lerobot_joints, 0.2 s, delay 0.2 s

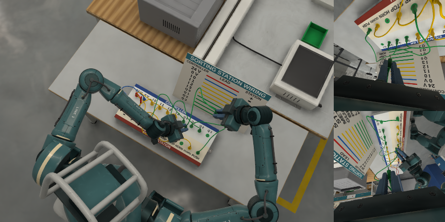R joints 107 51 -90 85 128 -85 -55, 498 -195 417, -1 56 -83, -100 -3 0, 10. L joints 99 10 -112 110 50 -53 79, 437 -98 215, 48 -40 -78, 64 77 0, 11. Torso joints 477. Base. Camera 127 -173 1511, 25 13 -96, 49 -87 1
{"right_j1.pos": 107.4, "right_j2.pos": 51.4, "right_j3.pos": -90.4, "right_j4.pos": 84.6, "right_j5.pos": 127.8, "right_j6.pos": -84.6, "right_j7.pos": -54.9, "right_grip.pos": 9, "left_j1.pos": 98.6, "left_j2.pos": 9.8, "left_j3.pos": -112.1, "left_j4.pos": 109.6, "left_j5.pos": 49.9, "left_j6.pos": -52.9, "left_j7.pos": 79.4, "left_grip.pos": 10, "t1.pos": 476.7, "forward.pos": 0.0, "left.pos": 0.0, "turn_left.pos": 0.0}

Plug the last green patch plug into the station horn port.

{"right_j1.pos": 99.4, "right_j2.pos": 54.9, "right_j3.pos": -94.0, "right_j4.pos": 88.6, "right_j5.pos": 126.0, "right_j6.pos": -75.8, "right_j7.pos": -61.6, "right_grip.pos": 0, "left_j1.pos": 99.6, "left_j2.pos": 10.8, "left_j3.pos": -111.6, "left_j4.pos": 116.0, "left_j5.pos": 51.0, "left_j6.pos": -59.1, "left_j7.pos": 85.3, "left_grip.pos": 0, "t1.pos": 478.2, "forward.pos": 0.0, "left.pos": 0.0, "turn_left.pos": 0.0}
